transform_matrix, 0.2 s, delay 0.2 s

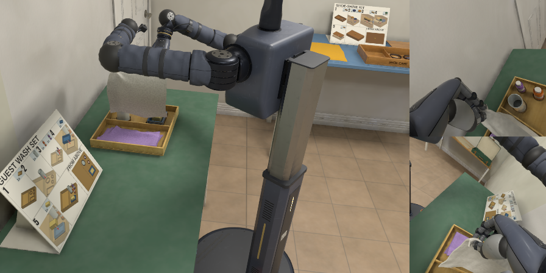R 488 48 314, 0 0 -100, -47 88 0, 2, tips 15 49 123, 21 65 125, 4 67 125, -12 63 122, -28 63 110. L 657 165 314, 0 0 -100, -100 -8 0, 0, tips 16 -31 124, 24 -44 123, 4 -44 124, -12 -47 122, -28 -49 109. Base. Camera -573 1113 975, 51 -67 -54, -77 -64 6
right matrix: -0.881 -0.473 -0.002 0.488 -0.473 0.881 0.001 0.048 0.002 0.002 -1.000 0.314; gripper: 0.002; thumb: 0.015 0.049 0.123; index: 0.021 0.065 0.125; middle: 0.004 0.067 0.125; ring: -0.012 0.063 0.122; little: -0.028 0.063 0.110
left matrix: 0.083 -0.997 0.002 0.657 -0.997 -0.083 -0.005 0.165 0.005 -0.002 -1.000 0.314; gripper: 0.000; thumb: 0.016 -0.031 0.124; index: 0.024 -0.044 0.123; middle: 0.004 -0.044 0.124; ring: -0.012 -0.047 0.122; little: -0.028 -0.049 0.109
base: 0.000 0.000 0.000

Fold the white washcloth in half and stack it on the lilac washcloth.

right matrix: -0.882 -0.472 -0.004 0.489 -0.472 0.882 0.000 0.048 0.004 0.002 -1.000 0.313; gripper: 0.000; thumb: 0.018 0.065 0.115; index: 0.021 0.053 0.122; middle: 0.004 0.063 0.123; ring: -0.012 0.062 0.122
left matrix: 0.082 -0.997 0.000 0.658 -0.997 -0.082 -0.004 0.165 0.004 0.000 -1.000 0.312; thumb: 0.018 -0.055 0.115; index: 0.019 -0.036 0.119; middle: 0.005 -0.041 0.122; ring: -0.012 -0.048 0.122
